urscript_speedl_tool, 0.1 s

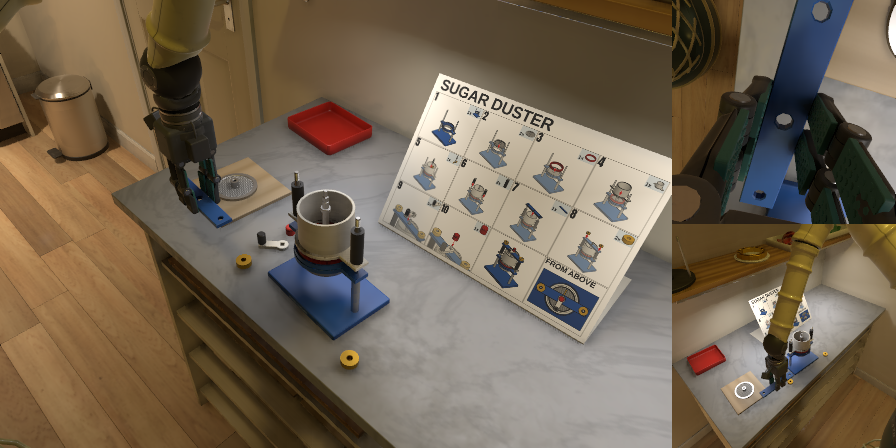R -241 563 737, 0 100 0, 77 0 64, 29. Base. Camera 680, 0 65 76, 100 0 0

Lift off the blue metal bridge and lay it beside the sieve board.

speedl(in_tool([0.081, -0.024, 0.218, 0.00, 0.00, 0.00]), a=5)
rq_move(207)
set_base([0.000, 0.000, 0.00])
